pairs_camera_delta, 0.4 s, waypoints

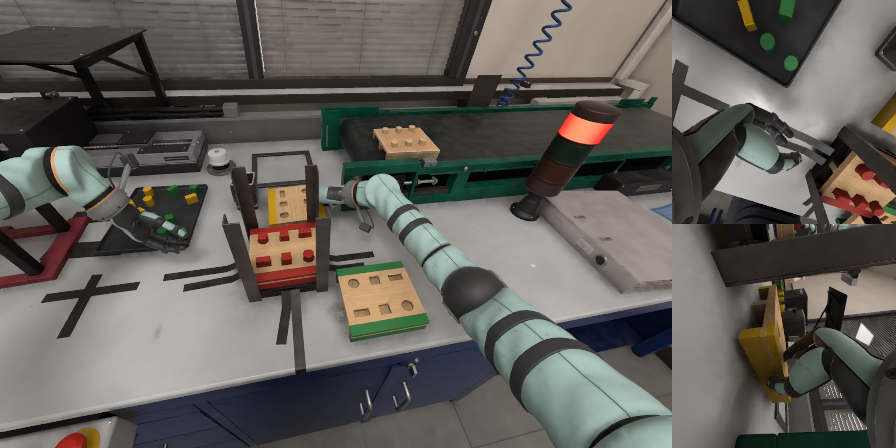R -50 -59 728, -35 11 93, -92 -23 -32, 14, tips 13 23 104, 13 61 105, 6 38 53. L -313 32 532, 90 34 28, 44 -64 -63, 21, tips 13 -23 104, 20 -56 105, 6 -56 106. Base. Head -12 32. Camera 495, 4 -72 -69

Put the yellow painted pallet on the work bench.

R: position x=+1 y=-7 z=-6 rotation rx=+0.0 ry=+0.0 rz=+0.1 grip=-14 thumb thumb_x=+3 thumb_y=+26 thumb_z=-10 index index_x=+3 index_y=-26 index_z=-9 middle middle_x=+0 middle_y=+0 middle_z=+0 | L: position x=+0 y=+0 z=+0 rotation rx=+0.0 ry=-0.1 rz=+0.1 grip=-1 thumb thumb_x=+0 thumb_y=-1 thumb_z=+0 index index_x=+0 index_y=+0 index_z=+0 middle middle_x=+0 middle_y=+0 middle_z=+0 | base forward=+0 left=+0 turn_left=+0.0
